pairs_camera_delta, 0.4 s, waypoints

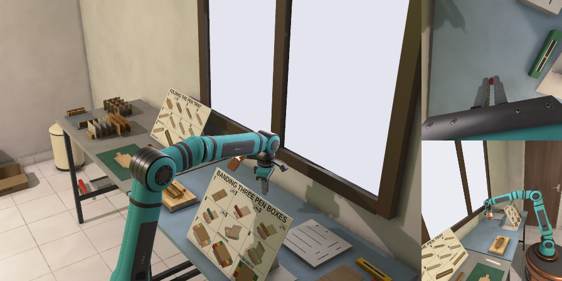R 226 207 1918, 2 90 43, -40 40 -82, 10. Base. Camera 1115, -2 -90 -43

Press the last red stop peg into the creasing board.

position x=-142 y=-32 z=+73 rotation rx=-0.3 ry=-21.4 rz=-10.0 grip=-10 | base forward=+0 left=+0 turn_left=+0.0
